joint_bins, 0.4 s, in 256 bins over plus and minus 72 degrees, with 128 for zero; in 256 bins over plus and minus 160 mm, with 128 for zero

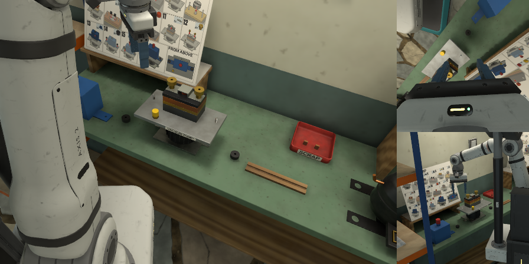R joints -81 10 102 0 68 59, 136 458 245, 1 0 -100, -36 93 0, 67. Torso joints 455. Base. Camera 206 -188 648, 11 68 -72, 99 -8 8

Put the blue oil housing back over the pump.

113 133 122 128 129 68 187 128 128 128 128
